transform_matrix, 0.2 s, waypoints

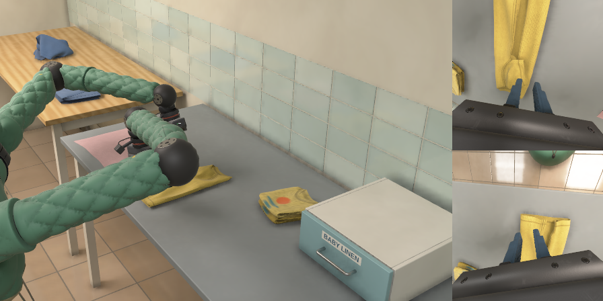R 585 172 92, 9 -18 -98, -57 80 -20, 24. L 733 340 99, 20 -28 -94, -26 91 -33, 24. Base. Camera 364 -1455 1020, 26 85 -45, 96 -29 1
right matrix: -0.815 -0.572 0.092 0.585 -0.578 0.796 -0.181 0.172 0.031 -0.201 -0.979 0.092; gripper: 0.024
left matrix: -0.946 -0.257 0.198 0.733 -0.306 0.910 -0.280 0.340 -0.108 -0.325 -0.939 0.099; gripper: 0.024
base: 0.000 0.000 0.000

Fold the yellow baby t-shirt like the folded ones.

right matrix: -0.755 -0.651 0.074 0.587 -0.655 0.745 -0.129 0.161 0.029 -0.146 -0.989 0.092
left matrix: -0.975 -0.155 0.157 0.717 -0.194 0.942 -0.272 0.343 -0.106 -0.296 -0.949 0.100
